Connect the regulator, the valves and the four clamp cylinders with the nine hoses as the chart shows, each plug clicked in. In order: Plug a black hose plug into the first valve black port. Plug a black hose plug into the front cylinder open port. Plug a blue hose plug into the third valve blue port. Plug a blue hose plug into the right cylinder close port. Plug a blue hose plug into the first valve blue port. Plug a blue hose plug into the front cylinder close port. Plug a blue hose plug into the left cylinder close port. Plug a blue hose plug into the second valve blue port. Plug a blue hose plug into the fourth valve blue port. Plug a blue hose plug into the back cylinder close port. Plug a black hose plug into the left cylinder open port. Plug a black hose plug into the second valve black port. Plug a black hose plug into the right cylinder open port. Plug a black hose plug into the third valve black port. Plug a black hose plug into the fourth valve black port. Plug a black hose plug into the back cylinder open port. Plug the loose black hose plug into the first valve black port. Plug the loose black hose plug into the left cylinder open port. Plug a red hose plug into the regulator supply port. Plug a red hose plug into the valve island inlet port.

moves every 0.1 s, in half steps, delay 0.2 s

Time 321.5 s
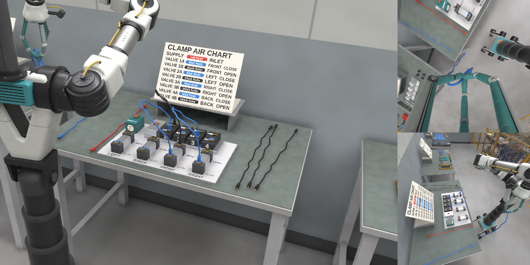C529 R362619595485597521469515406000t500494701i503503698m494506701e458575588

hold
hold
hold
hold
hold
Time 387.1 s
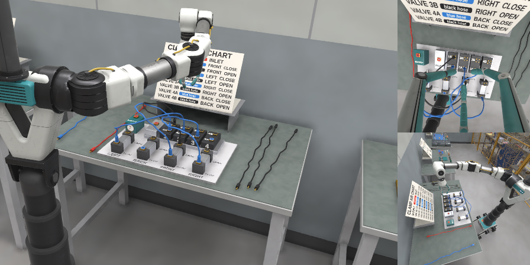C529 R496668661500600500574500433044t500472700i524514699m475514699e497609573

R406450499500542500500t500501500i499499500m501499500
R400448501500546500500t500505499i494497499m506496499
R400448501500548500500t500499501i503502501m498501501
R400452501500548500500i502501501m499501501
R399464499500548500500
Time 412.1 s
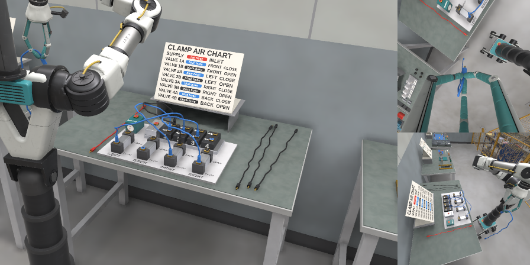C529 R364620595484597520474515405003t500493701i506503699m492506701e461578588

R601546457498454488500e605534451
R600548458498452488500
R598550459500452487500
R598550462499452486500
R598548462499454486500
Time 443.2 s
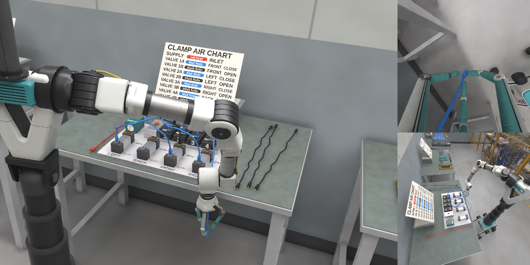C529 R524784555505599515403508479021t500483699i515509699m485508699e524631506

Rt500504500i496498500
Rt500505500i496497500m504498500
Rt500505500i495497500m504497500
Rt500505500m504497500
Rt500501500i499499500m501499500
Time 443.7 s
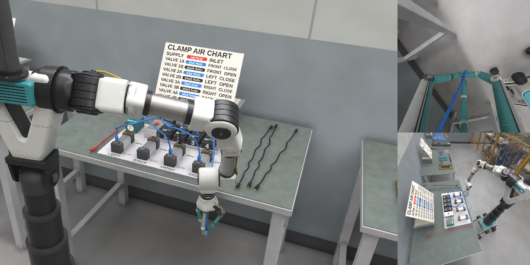C529 R524784555505599515403508479010t500488699i509506700m490506700e524631506

Rt500509497i490494496m511494496
hold
hold
hold
R493482495
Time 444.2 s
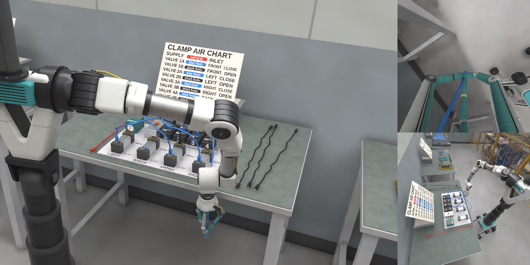C529 R524784555505599515403508479003t500492700i506503700m492505700e524631506

R491464489
R489436483
R484416477
R483402475
R480396475
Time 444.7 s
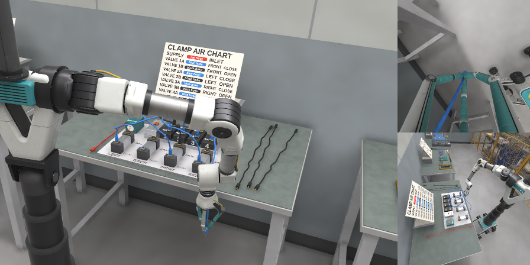C529 R524780554505599515403508479003t500492700i506503700m492505700e525628502

R482392478
R488390482498498501500
R492382491e478458410
R496374501496496501500
R493366508496496501500
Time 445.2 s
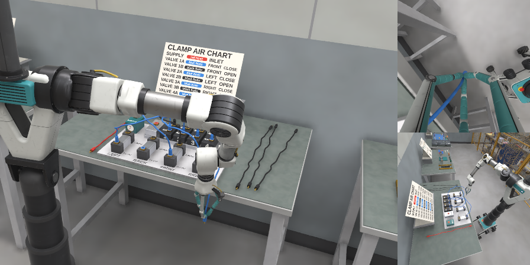C529 R522757549505599515403508478003t500492700i506503700m492505700e523616484

R493364511494494502500
R493366511494494502500
R495366509494494502500e477482449
R493366508496494501500e478486454
R492364506496494501500e479490458
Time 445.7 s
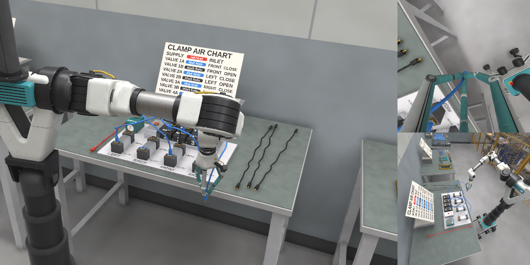C529 R521730551504599512403507475003t500492700i505503700m492505700e518609468

R492364509496494501500e485490471
R489368514494496502500e491494486
R483374527494498502500e502500506
R475380539494500502500e513506526
R466386553493502501500
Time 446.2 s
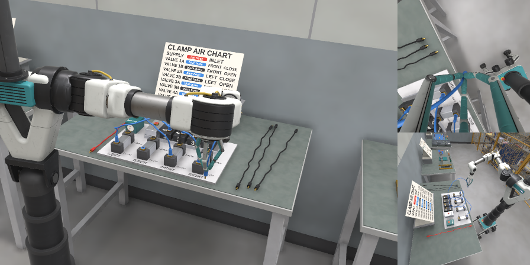C529 R520703552503600509404505471003t500492700i505503700m492505700e514606460

R458392562491506502500
R456396569491506502500
R457396571493508503500
R459398570494506502500
R456400569494508502500
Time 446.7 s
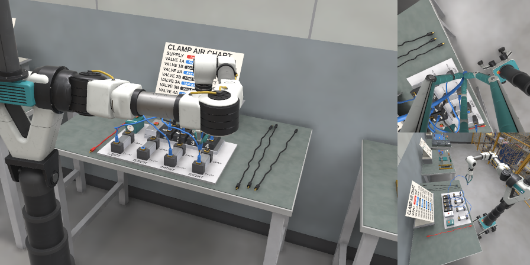C529 R513680563502600504404503473003t500492700i505503700m492505700e519608470

R449408564496508501500i491495496
R438418560496512501500m510493496
R417440550497516500500
R397460542500522500500
R384476538503526497500
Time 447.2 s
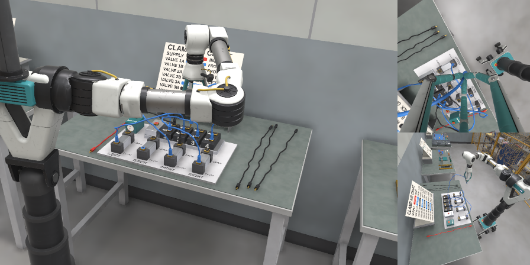C529 R504663576500600501402501479003t500492700i505503699m492505700e525612492

R378484537503528497500
R377486538505530496500e496508601
R377490538503528497500e489502604
R391492531503526497500
R412494522502520499500
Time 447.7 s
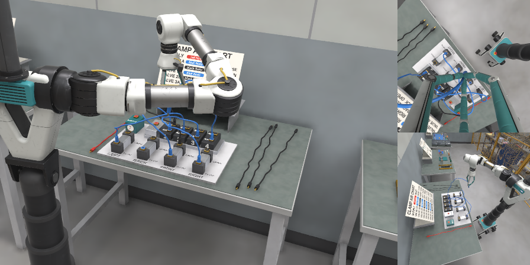C529 R480657586502600502400503498003t500492700i505503699m492505700e525615514

R445496511
hold
R489496499501502502500
hold
R497498497
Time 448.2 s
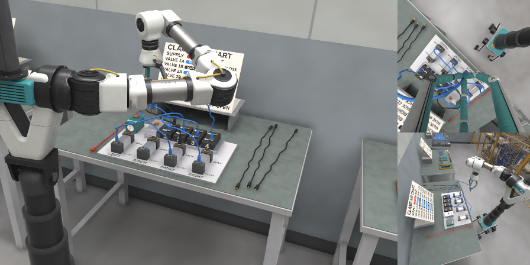C529 R466657590504600502400504509003t500492700i505503699m492505700e522615530

hold
hold
hold
R490510498502502499500
R482526497502502496500
R468550495503506495500
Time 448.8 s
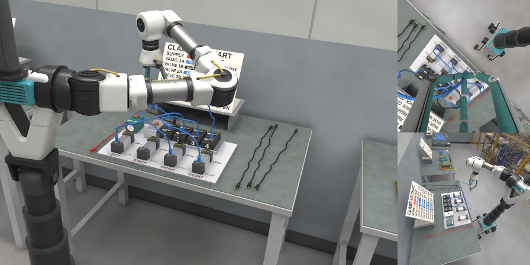C529 R466657590503600503401503510003t500492700i505503699m492505700e522615529

R459566494505506493500
R452580495507508492500
R451586496507508492500
R450586499507510492500
R453584499505510493500
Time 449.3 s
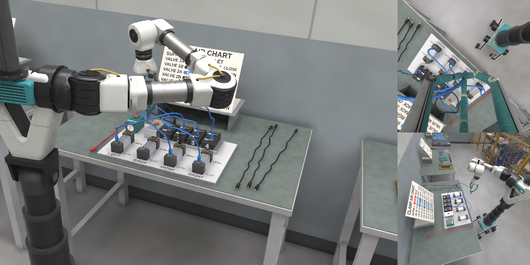C529 R462665589506600505401506513003t500492700i505503699m492505700e522618532

R456580500505508493500
R462580500503506495500e488528523
R471580505503504495500
R480582514
R487578519502502499500
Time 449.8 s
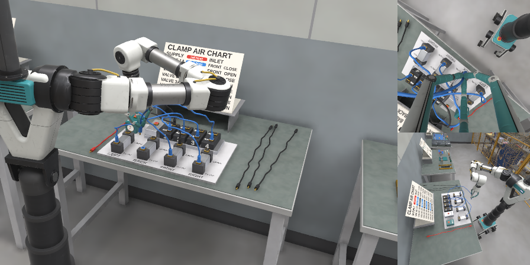C529 R453683590512599508402511519003t500492700i505503699m492505700e518625539

R490572523
R495556532
R497542544
R497528554
R498518561
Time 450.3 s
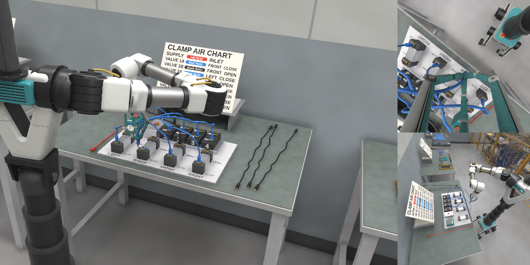C529 R450700594514599508403512521003t500492700i505503699m492505700e516632543

R498512561
R497508559
R500508554e489500524
R502508547
R503508536
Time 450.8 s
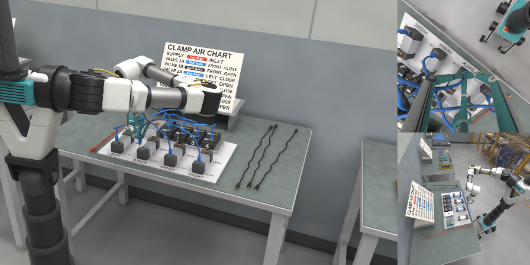C529 R450705606514599508403512521003t500492700i505503699m492505700e513634549

R502508524
hold
hold
hold
R497498500
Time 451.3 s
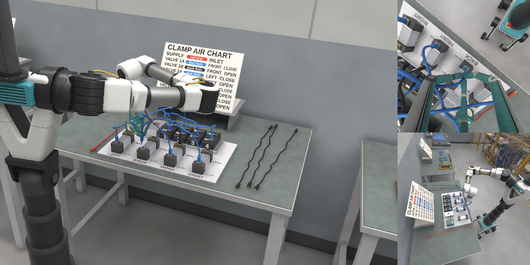C529 R451707613514599508403512521003t500492700i505503699m492505700e511635553

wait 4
R499498498
hold
hold
R502504499497500497500
R503510497495500494500
R503516497495500491500
R502516499497500493500
R499514498
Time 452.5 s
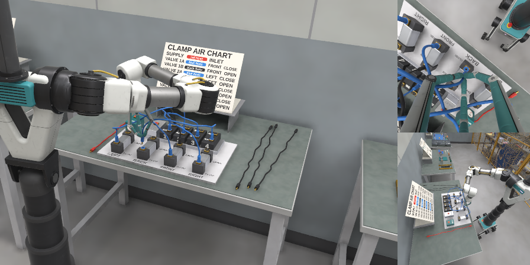C529 R452708614515599508403513521003t500492700i505503699m492505700e510635553

R499512498
R499508498499500498500
hold
hold
hold
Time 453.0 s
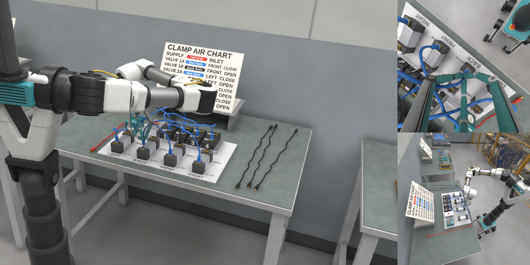C529 R453712613518598506404516521003t500492700i505503699m492505700e509636554

R496498498
R493498501
hold
hold
hold
hold
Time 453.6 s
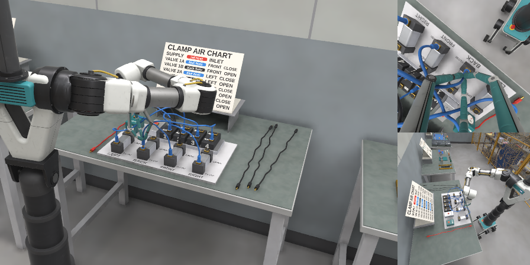C529 R452712614518598506404517521003t500492700i505503699m492505700e509637555

hold
R496498498
hold
R496500498
R497502497
R497504497
R497506497
R499506498
R497506500
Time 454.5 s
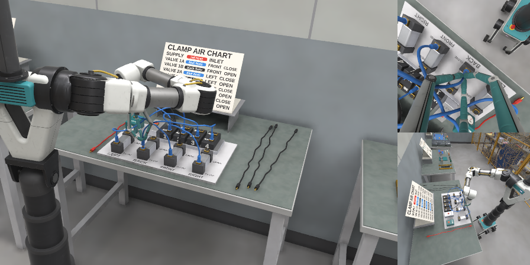C529 R452713614518598506404517521003t500492700i505503699m492505700e509637555

R496506498
hold
hold
hold
R499502498498500507500
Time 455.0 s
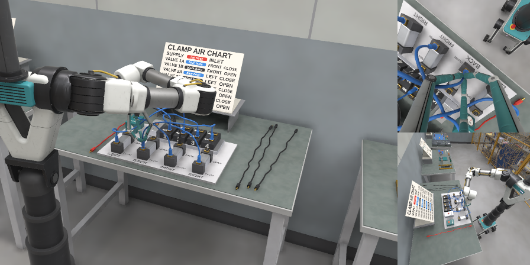C529 R452714614518598506404517521003t500492700i505503699m492505700e509637555

R500502500496500514500
R504502499492500519500
R506500501492500522500
R506500501492500522500
R504500502494500521500
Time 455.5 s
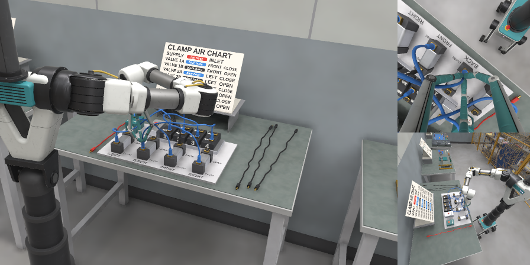C529 R452714613513599504403512521003t500492700i505503699m492505700e510638553

R503500500494500515500
hold
hold
hold
hold
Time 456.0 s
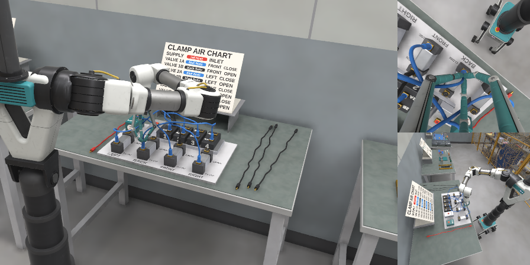C529 R452714614501600500402501520003t500492700i505503699m492505700e512638549

R496500498
hold
R496502498
R496506498
R496510498
R496512498
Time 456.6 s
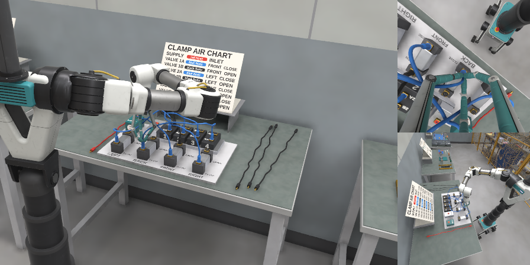C529 R452714614500600499402500520003t500492700i505503699m492505700e512638549

hold
hold
hold
hold
hold
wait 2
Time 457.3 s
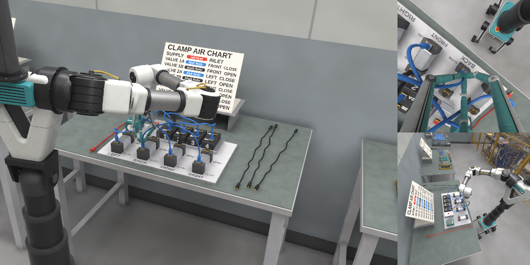C529 R452715614500600500402500520003t500492700i505503699m492505700e512638549

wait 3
R497510497
R499514496
R500516497
R499518498
R499518498
R496516498
hold
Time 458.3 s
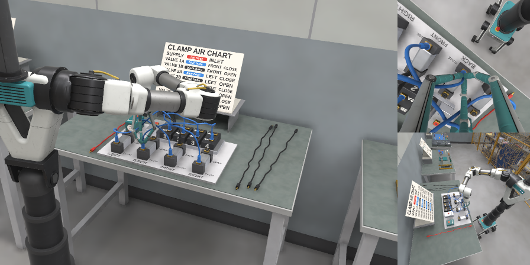C529 R452716614500600500402500520003t500492700i505503699m492505700e512639549

hold
R499510498
R497506500
R497500500
R497494500
R498490501
R498486501
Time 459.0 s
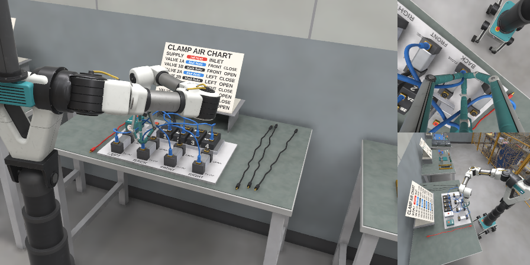C529 R452716614500600500402500520003t500492700i505503699m492505700e512639549

hold
R499488498
hold
hold
hold
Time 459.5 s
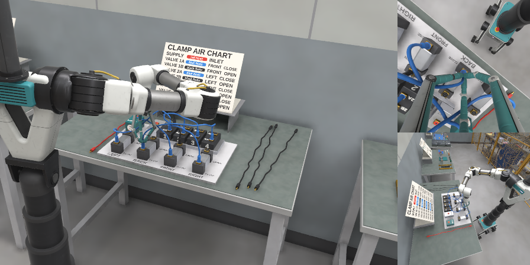C529 R452715614500600499402500520002t500492700i505503699m493505700e512639549

R497494500
Rt500506497i494497497m507495496
R495492497t500498499i502502499m499500498
R492490491t500488499i512508500m490505499
R489486483t500481500i519511500m484508500
R490488475t500475500i520512501m477512501
R485486466500500500500t500478500m479511500
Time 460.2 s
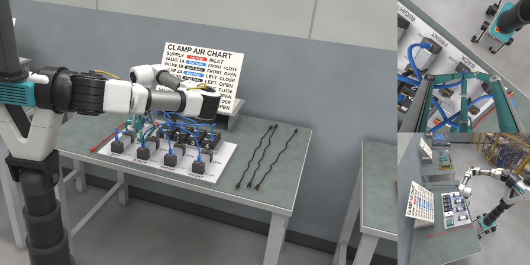C529 R452715614500600499402500520005t500490699i506503699m492506699e512638549

R479484458t500485499m485509499
R473480450t500496500i502501500m492505499
R472478446t500506501e512488480
R477476439t500508501m501500500e515484475
R482474440t500506500m503499500
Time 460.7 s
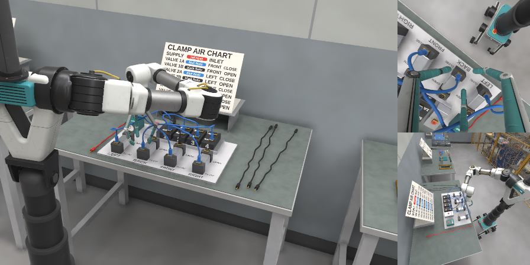C529 R449712607500600500402500520066t500458699i528517700m463521699e513638547

R488480453m504498501
Rm505497501
Rm505497501
hold
Rm503498500
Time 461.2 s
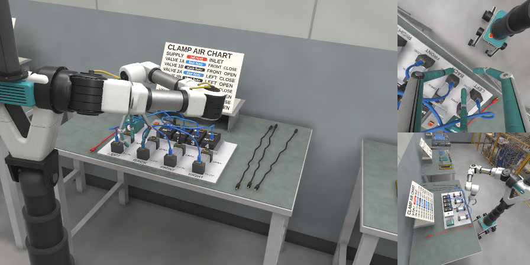C529 R446708597500600500402500520058t500466699i529517700m467519699e515635543

hold
hold
R502488468i499499500m501500500
R510480436t500506499i492495498m508495498
R524472406t500502500i498499500m502499500
R538472397t500504500i496498500m504498500
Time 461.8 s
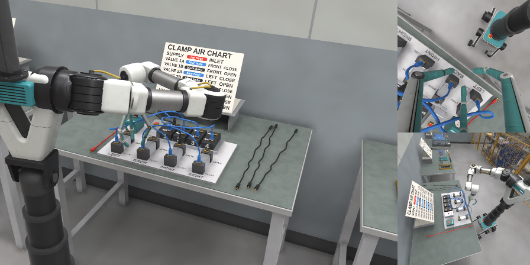C529 R446708596500600499402500520054t500466699i529517700m472516700e516635543

R560478405500502500500t500503501i498499501
R577488420t500504500i497498500m503498500
R596496435500504500500t500501500i499499500m501500500
R611504443t500507498i492495498m509495498
R617508451499504498500t500502500i499499500m501499500
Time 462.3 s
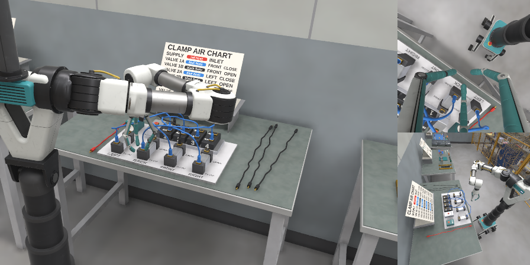C529 R455703578500600500402500521040t500473699i522513699m478513699e523628522

R621510456499504498500t500503499i496498499m504497499
R621508459499504498500t500509498i489494497m510494497
R623506462500504500500t500499501i500500501m500501501
R621506462500504500500t500502500i497498500m503499500
R620508464500504500500t500497502i507504503m493504503
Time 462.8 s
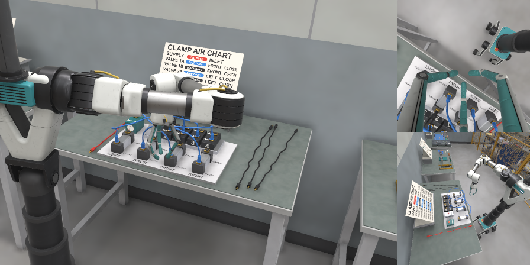C529 R479705568500600500403500524023t500480698i515509698m485508697e525616494

R619512466500504500500i504502501m496502501e482468433
R621516472502504499500
R621524484
R621534497500502497500
R619540514
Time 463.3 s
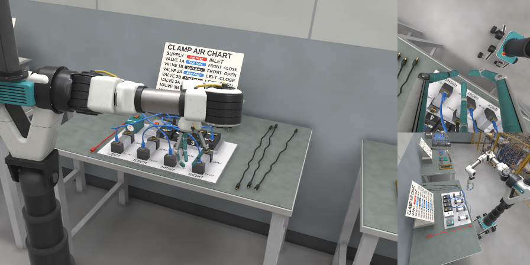C529 R502707562499600499403499526029t500479700i518510700m482511699e521608478

R620542524
R618544531
R615544533t500501500i499500500m501499500
R609546536
R600546535
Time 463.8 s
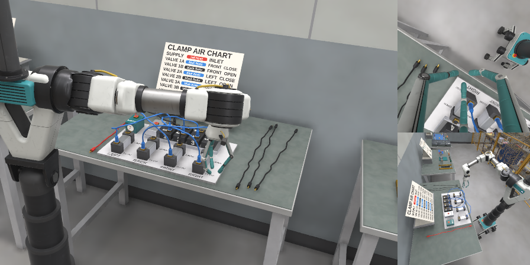C529 R530716563499600499404500527030t500478700i519511699m481511699e522609481

R579546531
R559544525
R537536517
R522526511
R509514505
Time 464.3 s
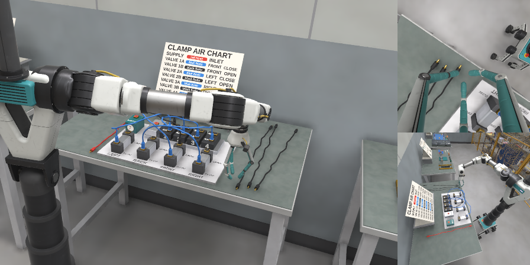C529 R550726570499600499404500527028t500479700i518511699m482510699e525616492

hold
hold
R497496500
hold
hold
hold
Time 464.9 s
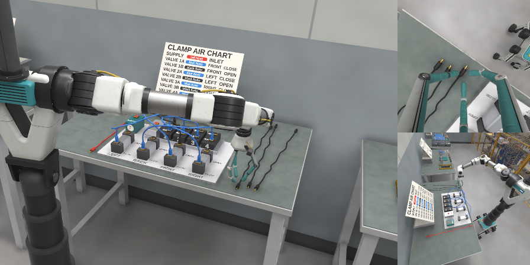C529 R553730572500600500404500527028t500479700i518511699m482510699e525619495

R496502498
R496510498
R496522498
R497530500
R497534500
R499534498
R499530498
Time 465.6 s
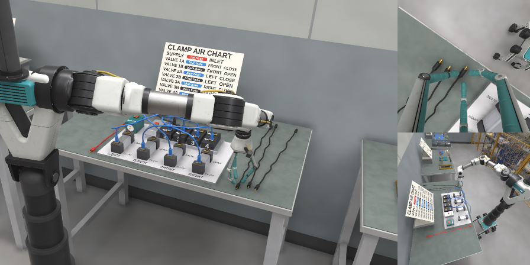C529 R553732572500600500404500527028t500479700i518511699m482510699e525620497

R499524498
hold
hold
hold
Rt500503500i498499500m502499500
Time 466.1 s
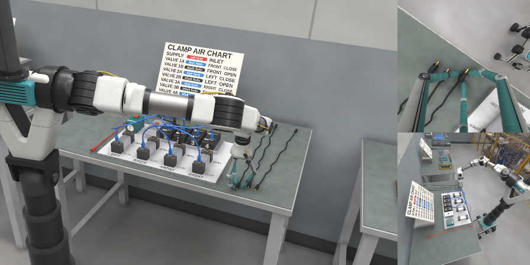C529 R553739572500600500404500527028t500479700i518511699m482510699e525622499

Rt500505498i494496498m506497498
Rt500515495i481489493m519489493
Rt500523491i472483487m528484487
Rt500514495i485490494m513491495
Rt500516495i491490496m505491498
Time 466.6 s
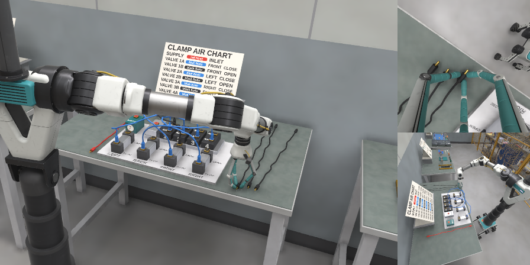C529 R553739572500600500404500527011t500485698i509507697m493506696e525622499

Rt500516495i490490496m507490497
Rt500517495i488489495m511487495
Rt500517494i488489494m513486493
Ri489489494m512486493
Rt500516494i491489495m510486494
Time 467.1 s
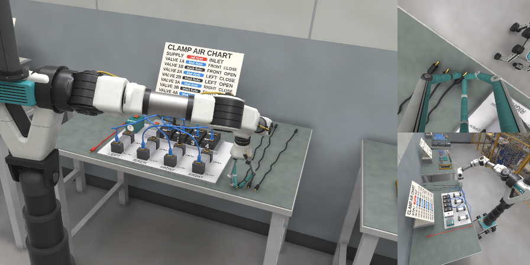C529 R553739572500600500404500527004t500488697i505504696m495505696e525622499

Rt500515495i492490496m509486495
Ri493490496m508486495
R497496497t500515495i494491496m507487495
R497494493t500515495i495492497m506487496
R492492483i496492498m505488496
R485490466500498500500i497493498m504488496
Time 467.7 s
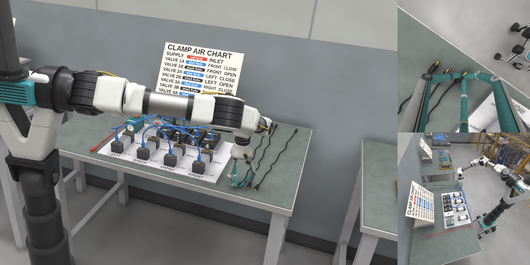C529 R553739572500600500404500527004t500487698i505503696m494504697e525622499

R477490446500494500500m504488497
R471492426500490500500t500514495i498493498m503488497
R468494410500488500500i499494499
R466494401500486500500i500494499m502488497e490460434
R468496400501486502500m502489497
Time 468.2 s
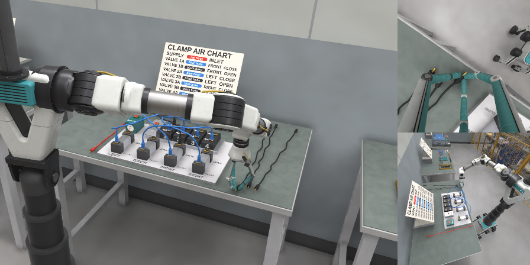C529 R550738565500600500403501524005t500487698i505504697m494504697e525618493

R465496402501486502500
R464496405500486503500
R467498418498486501500
R476498435498490501500i501493499
R484498461
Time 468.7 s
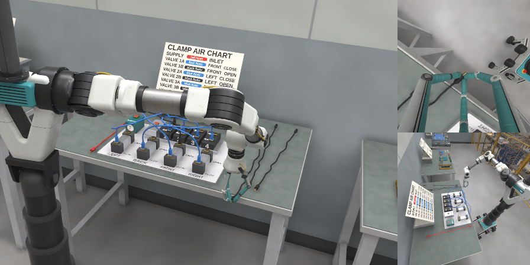C529 R544738545500600500401500515005t500487698i506504697m493504697e522608479

hold
R495498494
hold
hold
Rt500508498i501496500m501495499
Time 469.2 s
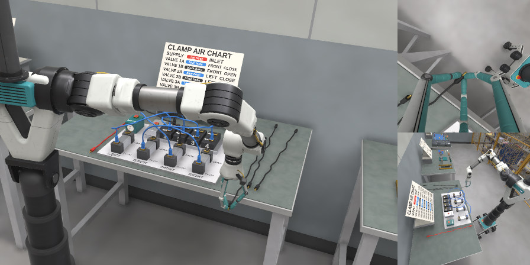C529 R541738537500600500401500510005t500487698i506503697m494504697e520604475

Rt500500501i500500501m500500501
Rt500499500i501500500m499500500
Rt500499499i502501499m498500499
Rt500499499m498501499
Rt500498500i503501500m497501500
Rt500491501i510505502m490505502
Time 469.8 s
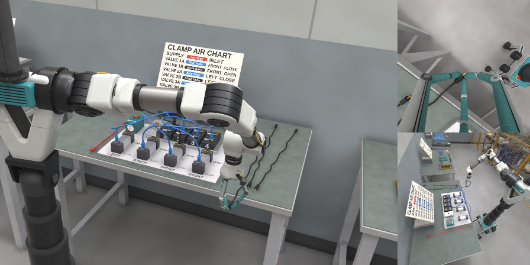C529 R541738537500600500401500510009t500485698i507504697m493505697e520604475

Ri511506502m490505502
Rt500495501i509505502m491505502
Ri505503501
R498498501498496501500
R499502506496492501500
